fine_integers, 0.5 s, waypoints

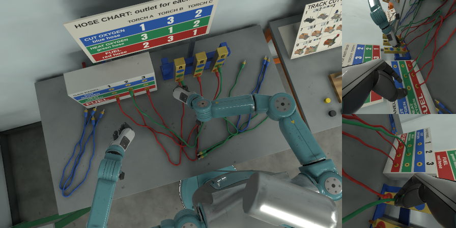R 575 89 141, 53 -34 -78, 54 84 0, 0, tips 8 42 124, 16 52 126, 6 45 63. L 448 402 255, 57 30 -77, -47 88 0, 10, tips 15 -29 124, 15 -64 126, 7 -43 74. Base. Camera 268 243 1274, 18 -5 -98, -27 -96 0
57538,8902,14089,6932,23794,-2461,0,801,4189,12444,1639,5227,12585,646,4509,6285,44769,40197,25490,-5992,23816,2180,995,1499,-2880,12400,1501,-6419,12556,669,-4331,7361,0,0,0

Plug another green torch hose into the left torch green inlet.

58259,8896,14000,6951,23792,-2458,0,1600,5914,11856,2013,3449,11869,648,4509,6300,44779,40202,25537,-5994,23810,2177,1030,1492,-2871,12406,1493,-6381,12553,665,-4337,7379,-7,0,1
